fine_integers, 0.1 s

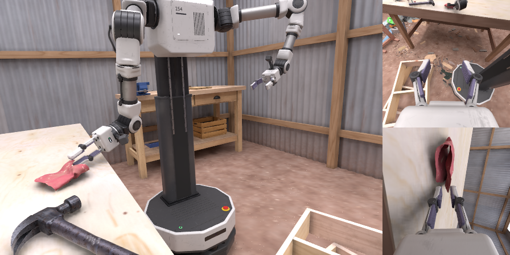R 398 -588 811, 33 -88 -34, 12 -32 94, 19. L 339 253 967, 15 -89 -43, -99 -17 0, 70. Camera 1146 -615 1035, -84 49 -22, 51 86 -6
39788,-58784,81133,18994,3409,2396,1873,33946,25255,96693,16793,-14140,10623,7007

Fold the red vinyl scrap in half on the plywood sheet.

39239,-57248,81219,18994,3391,2398,1873,33961,25269,96686,16789,-14138,10622,7006
